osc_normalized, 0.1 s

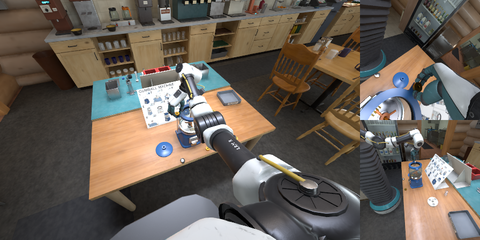R 566 -251 290, 1 0 -100, -13 99 0, 19, tips 16 29 124, 24 63 125, 6 63 125, -10 43 56, -22 41 51. Base. Head -25 48. Camera 64 -38 839, 61 -28 -74, -42 -91 0

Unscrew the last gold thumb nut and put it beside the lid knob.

[0.000, 0.005, 0.001, 0.014, 0.003, -0.216, 0.50, 0.001, -0.012, 0.001, 0.001, 0.019, 0.001, 0.000, 0.013, 0.001, 0.000, 0.000, 0.000, 0.000, 0.000, 0.000, 0.000, 0.000, 0.000, 0.000, 0.000]
